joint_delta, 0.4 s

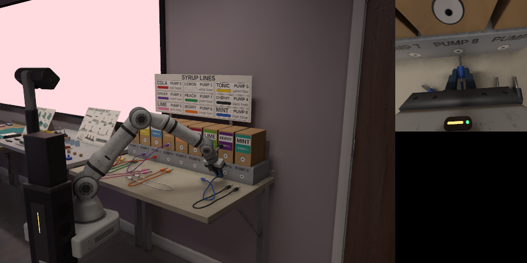R joints 47 35 87 33 34 -58, 589 -459 42, 53 -12 -84, -21 -98 0, 17. Torso joints 340. Base. Camera -1031 -1122 639, 88 43 -20, 44 -90 0

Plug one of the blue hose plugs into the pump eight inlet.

R492506484488505520484 B500500500
